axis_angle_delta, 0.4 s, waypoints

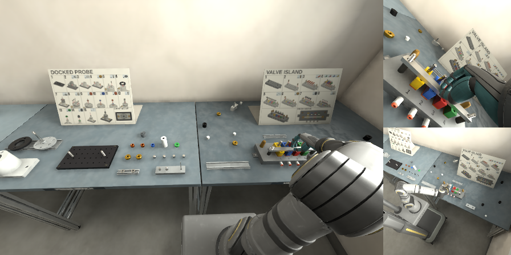R 376 -297 76, 23 -1 -97, 97 -3 23, 4, tips 13 33 102, 18 48 105, 3 50 105. Base. Camera 20 156 551, 72 -2 -69, -3 -100 0

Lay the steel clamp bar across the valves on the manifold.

position: 0.1 0.0 -0.4; rotation: 0.54 0.43 0.72 0.2; gripper: 2.4; thumb: 0.0 -1.2 0.2; index: 0.0 0.9 0.1; middle: 0.0 0.7 0.0
base: 0.0 0.0 0.0
